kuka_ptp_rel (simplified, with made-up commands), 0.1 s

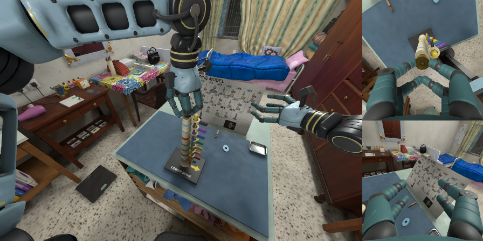R joints 59 94 -57 129 69 -18 105, 533 -254 320, 84 46 -27, 51 -84 17, 59, tips 19 -38 131, 19 38 131, -19 38 131, -19 -38 131. L joints 134 19 -104 89 -50 93 -69, 413 32 360, 0 1 -100, -71 -70 0, 19, tips 18 17 129, 19 -18 130, -19 -5 125, -19 5 125. Torso joints 707. Base. Camera 135 8 583, 73 8 -68, 11 -99 0

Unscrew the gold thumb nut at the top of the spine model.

R: PTP_REL {A1 0.02, A2 -0.02, A3 0.03, A4 -0.01, A5 0.06, A6 -0.05, A7 -0.04}
R: GRIP(59.2)
L: PTP_REL {A1 1.81, A2 -1.40, A3 -2.04, A4 -0.72, A5 2.21, A6 -1.03, A7 11.28}
L: GRIP(3.4)
L: SET_thumb({thumb_x -0.3, thumb_y 0.9, thumb_z 1.0})
L: SET_index({index_x 0.0, index_y -0.1, index_z 1.0})
L: SET_middle({middle_x 0.0, middle_y 0.0, middle_z 1.0})
L: SET_ring({ring_x 0.0, ring_y 0.0, ring_z 1.0})
